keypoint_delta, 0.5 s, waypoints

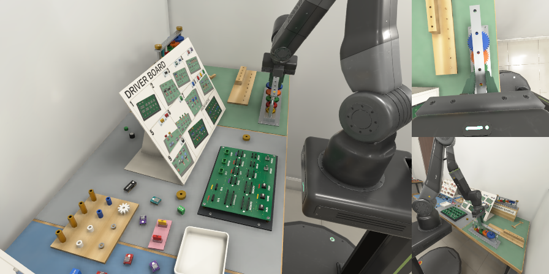R 259 458 904, 9 94 34, 97 0 -24, 21. Camera 1372, 0 62 79, 100 -1 0

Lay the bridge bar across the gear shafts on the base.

R500505499521500495481500505
